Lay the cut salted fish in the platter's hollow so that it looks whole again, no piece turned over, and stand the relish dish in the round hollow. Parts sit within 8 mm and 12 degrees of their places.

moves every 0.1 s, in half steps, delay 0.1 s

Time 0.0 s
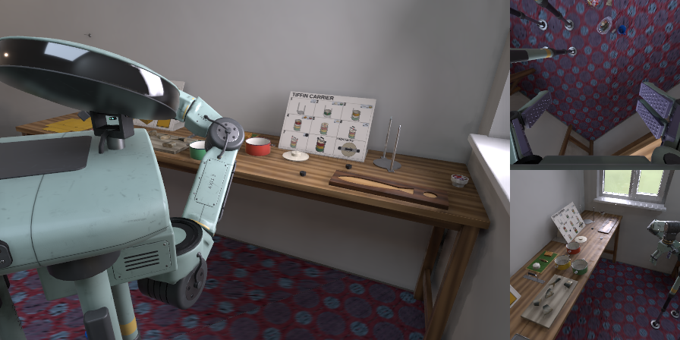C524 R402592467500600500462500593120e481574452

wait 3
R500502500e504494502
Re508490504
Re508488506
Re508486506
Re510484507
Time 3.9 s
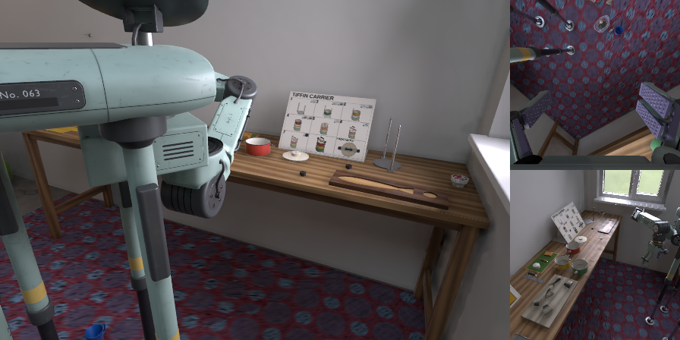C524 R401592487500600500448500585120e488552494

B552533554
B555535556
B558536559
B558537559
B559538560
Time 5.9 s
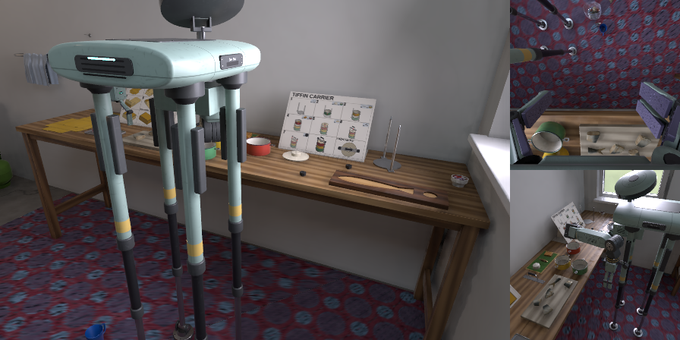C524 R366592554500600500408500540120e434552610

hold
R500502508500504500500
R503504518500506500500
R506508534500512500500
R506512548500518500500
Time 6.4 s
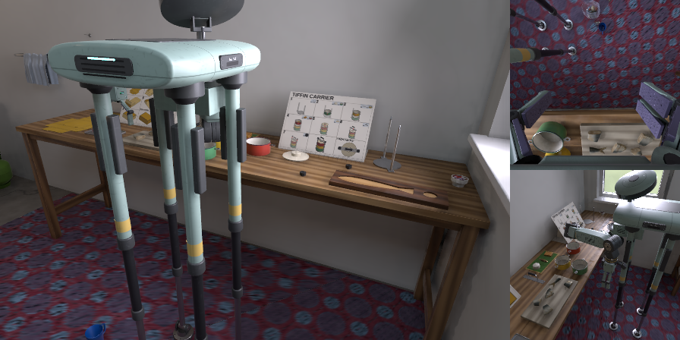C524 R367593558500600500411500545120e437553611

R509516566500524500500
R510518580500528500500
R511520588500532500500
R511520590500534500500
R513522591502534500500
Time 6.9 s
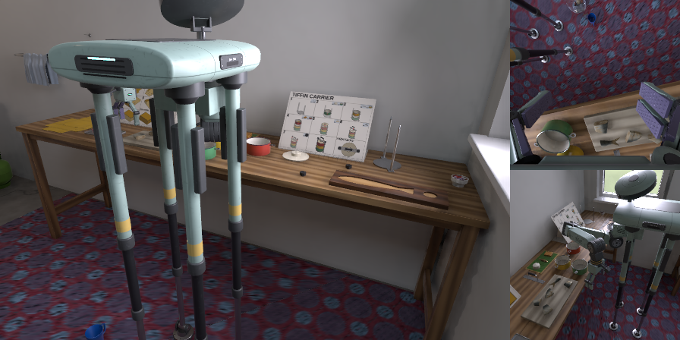C524 R369598580500600499427500568120e450556616

R511520592502532500500
R511522594502534500500
R513522593500534500500
R513522593500534500500
R513522587502532500500
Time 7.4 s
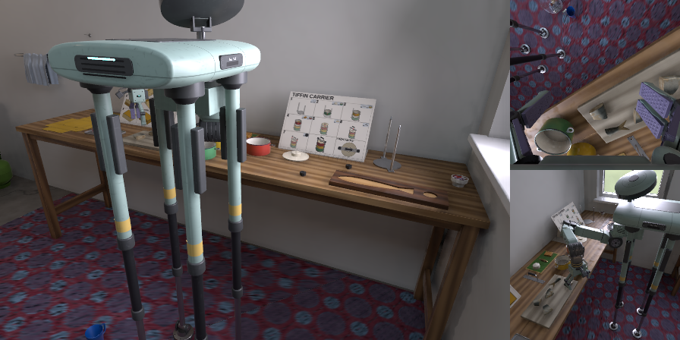C524 R372604605500600499452501588120e460560618

R513522587502532500500
R510522584502530500500
R508518570502524500500
R507514554502520500500
R506510538502514500500
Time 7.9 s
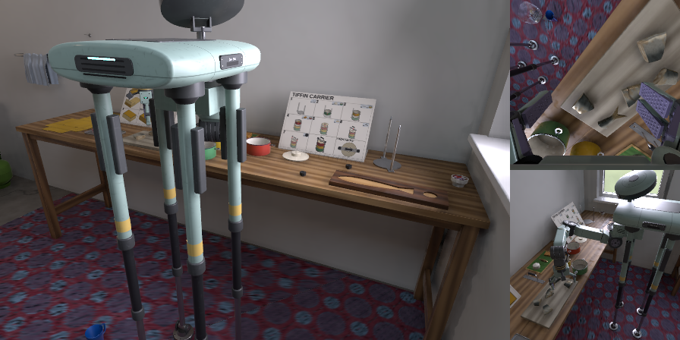C524 R374610626500600500476500597120e463562619

R505506524500510500500
R503502512
hold
hold
hold
hold
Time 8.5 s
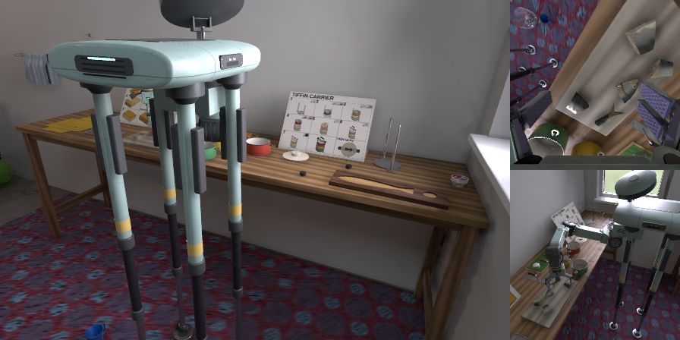C524 R375611629500600500480500598120e464563620

hold
R498500498
hold
R500500498
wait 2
R500500504500504500470e500508502
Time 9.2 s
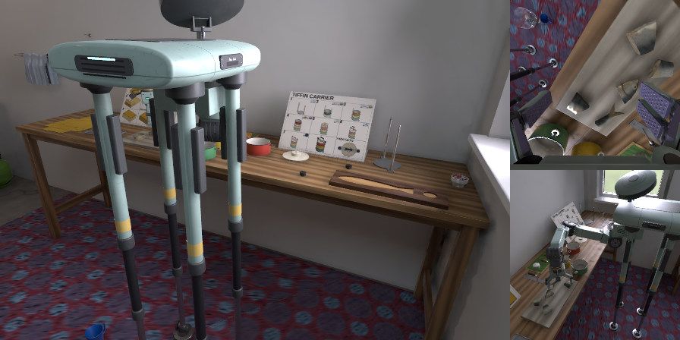C524 R375611629500600500480500598120e464563620

R502502508500508500500
R505506514500512500500
R505506522500518500500
R507508528500526500500
R510510532500532500500
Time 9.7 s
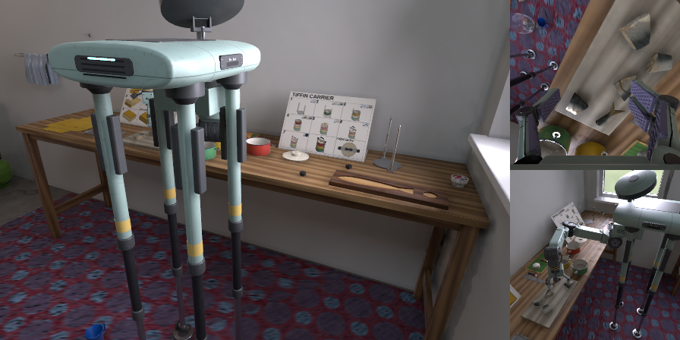C524 R376612633500600500492500600093e464564620

R512512535502534500500
R512512537502536500500
R512512537500534500500
R512512537500534500500
R512512535500534500500
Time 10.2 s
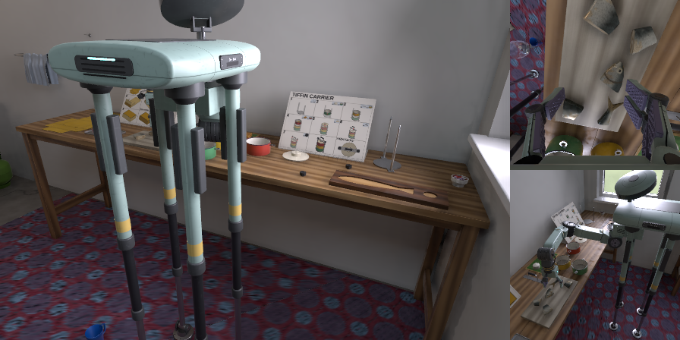C524 R379615643500600500525500597090e465565620

R510510532500532500500
R507510528502528500500
R505508522502522500500
R505504516500514500500
R503504510500510500500
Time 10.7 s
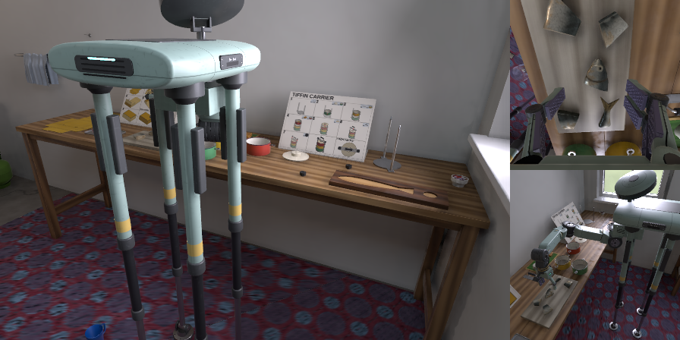C524 R381618651500600500550500587090e465565620

R500502504
hold
hold
R502508498500496500482
R502516494500492500500
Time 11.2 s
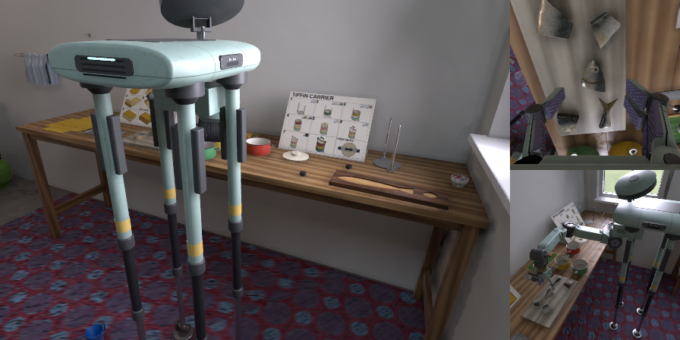C524 R381618651500600500552500585090e466566620

R504530492500488500500
R503544490500484500500
R504552492500484500500
R504552494500490500500
R504540496500496500500
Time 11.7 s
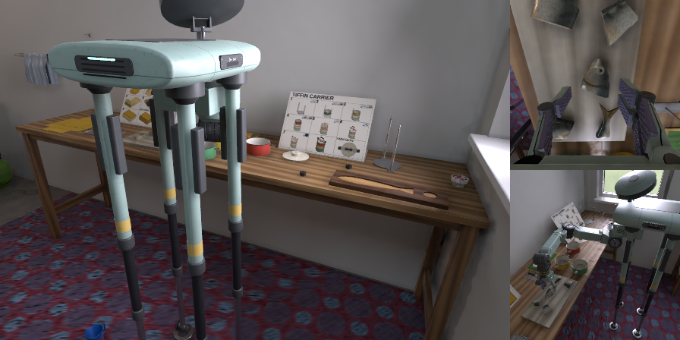C524 R382629649500600500541500591072e468571622

R500526498
R498512500
hold
hold
hold
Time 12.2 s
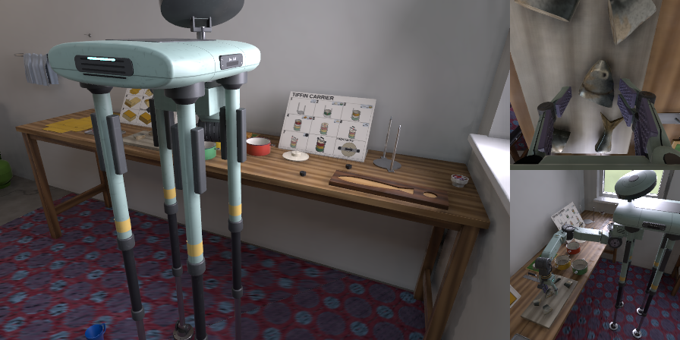C524 R382634649500600500540500592072e468573622

R502500502500500500488
R502500502500500500474
hold
hold
hold
hold
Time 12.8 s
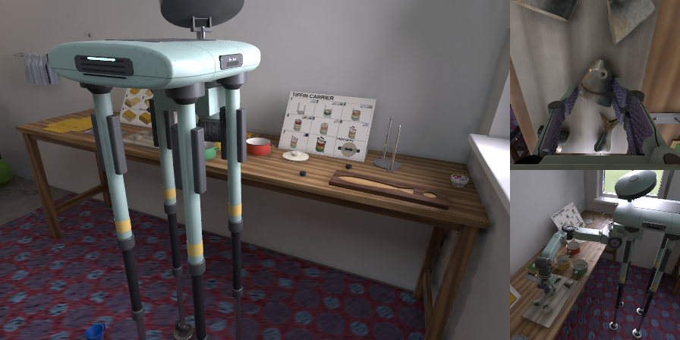C524 R382634649500600500540500592052e468573622

hold
hold
hold
R500490502
R502480500
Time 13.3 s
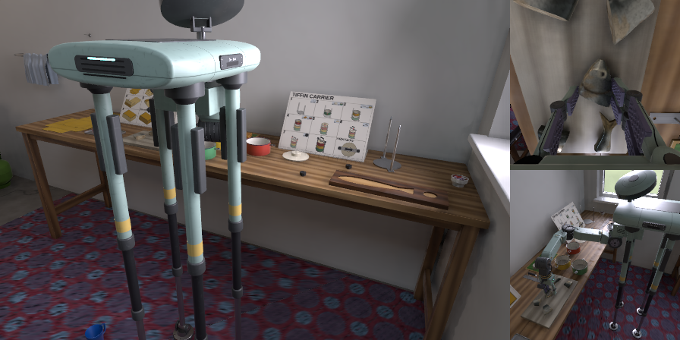C524 R382633649500600500540500592050e468573622

R502462500
R502446500
R508430498
R518420491
R537422484500498500500
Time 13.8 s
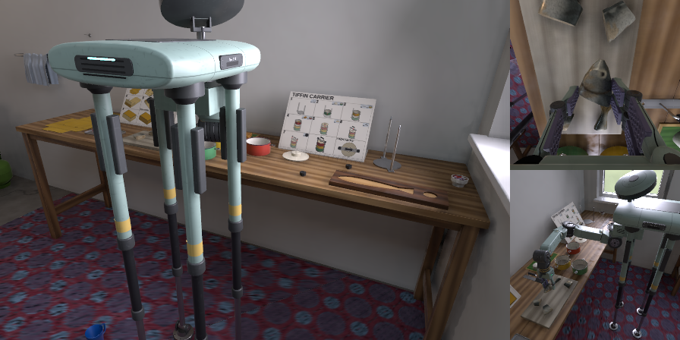C524 R384617648500600500540500591050e470565620

R557432475
R572456468
R582478464
R586494463
R588498463498498498500
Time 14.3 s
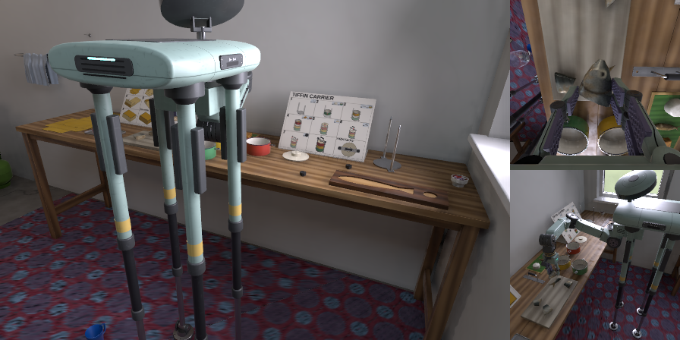C524 R404606640500600501539499592050e490558614

R590500461e588508467
R590504461e586512463
R592504463498500500500e586514457
R590502465498498500500
R592500463
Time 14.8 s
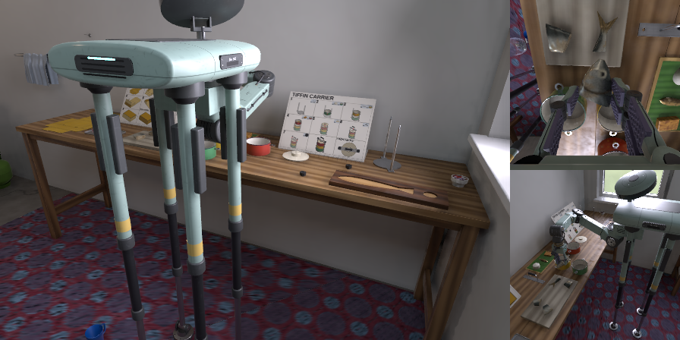C524 R429607631500600501538499592050e515561604

R590500461
R590502461
R590502461498498498500
R590500461e566492412
R588500461e561488405
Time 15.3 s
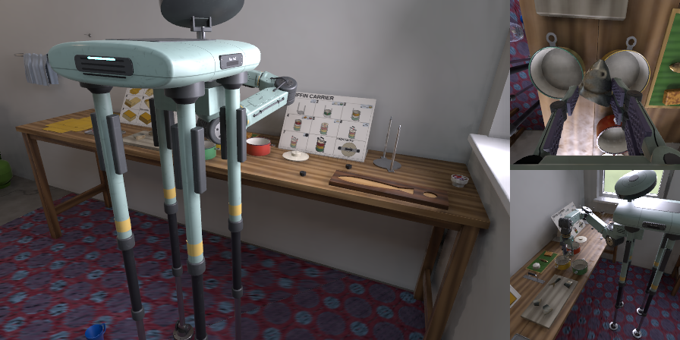C524 R455607620500600500537500593050e536563584

R586500459e557506407
R588502457e551498395
R586502459498498500500e543498394
R586500457e534498388
R588502457500498498500e526500386
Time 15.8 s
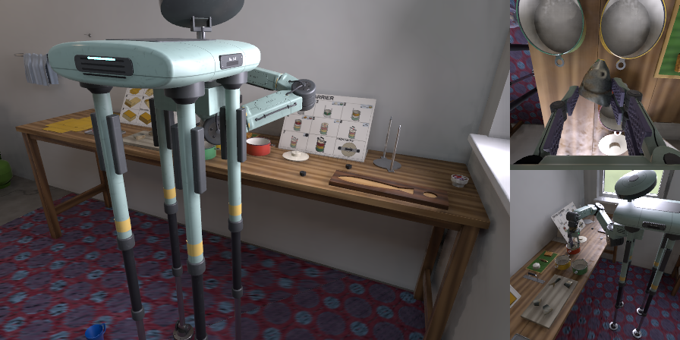C524 R479607609499600500536500593050e549563555

R586504457500498498500e520510391
R586504454e510502383
R586506452e500500384
R584504450500498498500e490494382
R582504450e482498391
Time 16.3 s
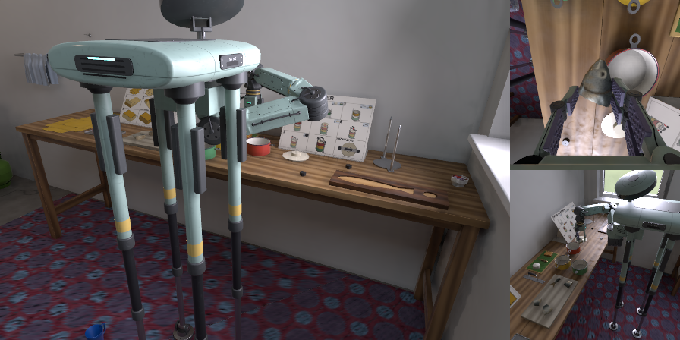C524 R503608597500600501534499594050e552565522

R582504450498498500500e475494395
R584506450e473504405
R581506448e469504411
R581506448500498498500e464498418
R579506448e464502428
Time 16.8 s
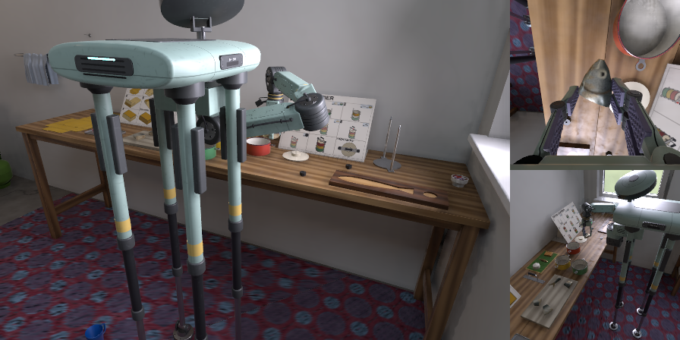C524 R526610583499600500533500594050e544565495

R577506448500498498500e461494434
R579506446e461494440
R579506444500498498500
R575508444e468504456
R577510444498498500500e466488462
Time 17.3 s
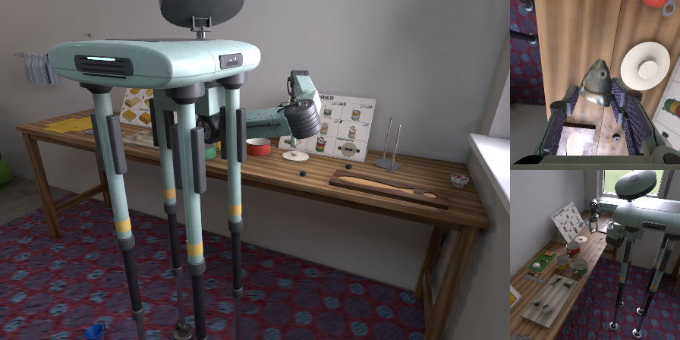C524 R548612568500600500531500595050e535566479

R577508446e476500471
R579510444500498498500e483514475
R575510448500498498500
R573508448500498498500
R558506457
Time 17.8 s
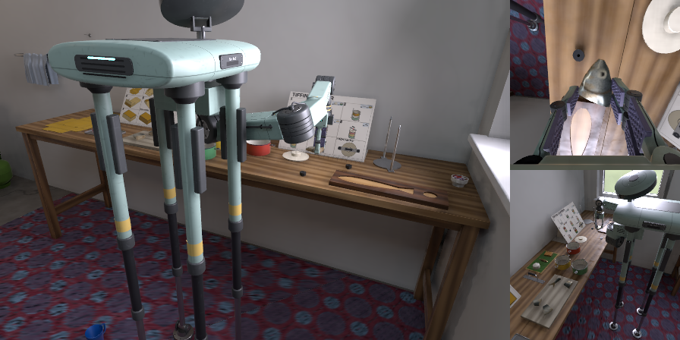C524 R570614553499600500529500596050e530569473

R544506466
R531504476
R521502487
R512500493
hold
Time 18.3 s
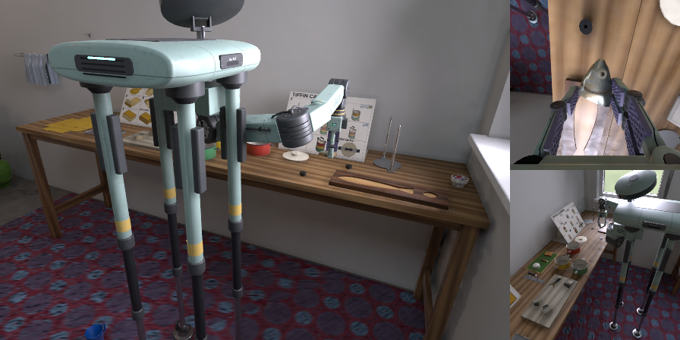C524 R578615547500600500529500596050e530571472

hold
R498500502
R500500500500498500500
R506504496
R516508491
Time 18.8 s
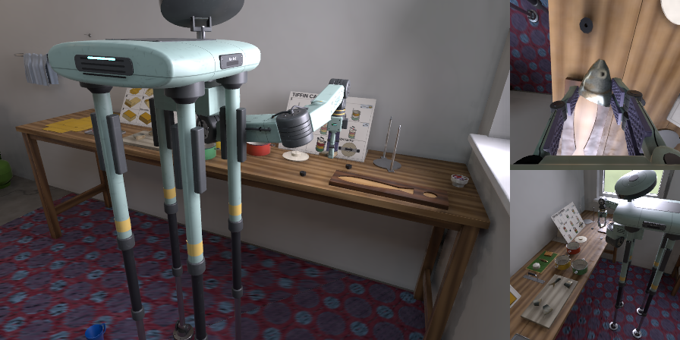C524 R578616547500600500528500596050e530571472

R527514485
R539520476
R550528467
R558532461
R554528463
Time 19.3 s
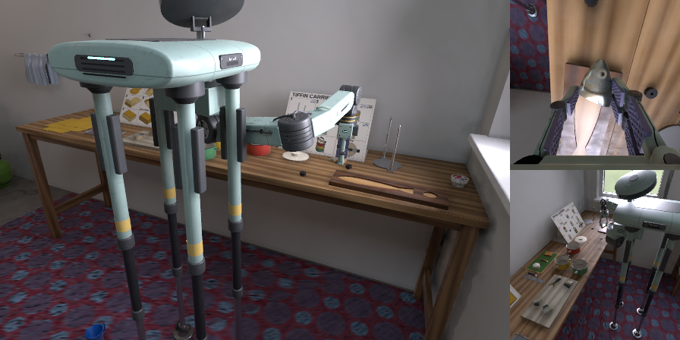C524 R590622540499600500528500596050e531575473

R544524470
R531516480
R519510489
R510504495
hold
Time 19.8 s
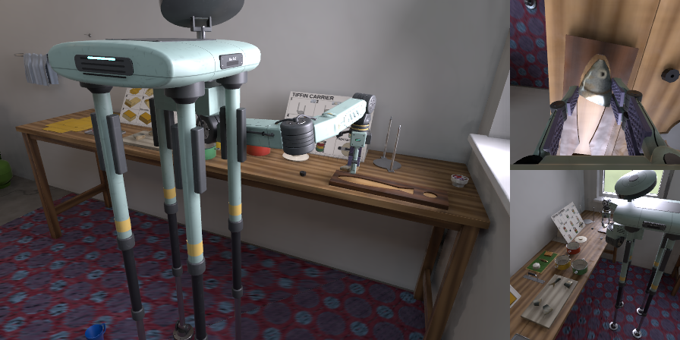C524 R598626535500600500528500596050e532577473

hold
R500502500
R500506500
R500512500
R500516500500502500500
R500524500
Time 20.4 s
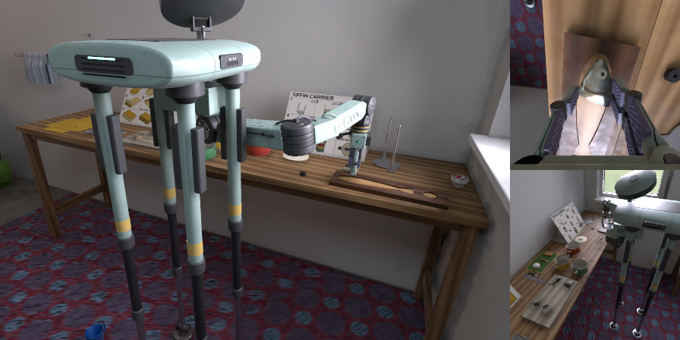C524 R598629535500600500529500596050e532578473

R500528502
R500526502
R498520502
R498514500500502500500
R500508500
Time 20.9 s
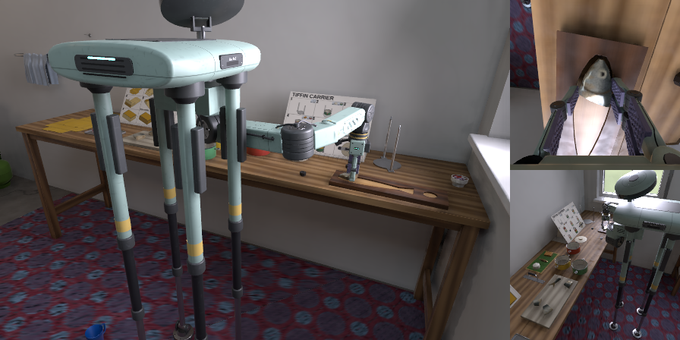C524 R598635535500600500530500595050e533581473

hold
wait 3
R500502500500500500522
hold
hold
hold
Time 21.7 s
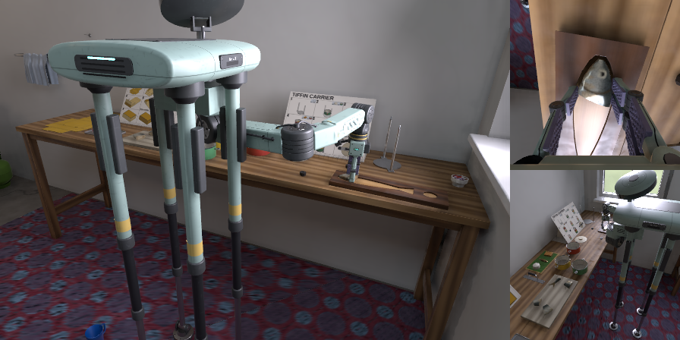C524 R598635535500600500530500595058e533582473

hold
hold
R500496500
R500490500
R500480500
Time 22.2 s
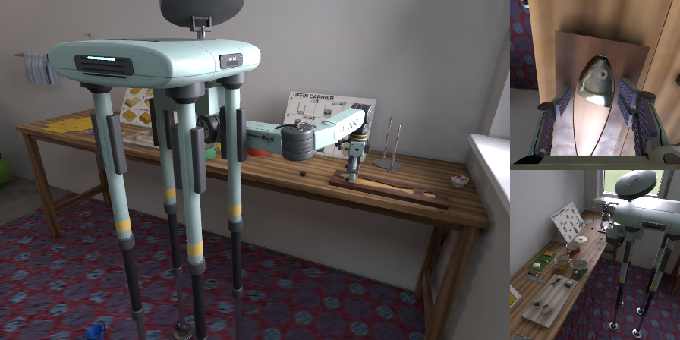C524 R598635535500600500530500595072e533581473

R500468500
R500454500
R500440500
R500450500
R500476502
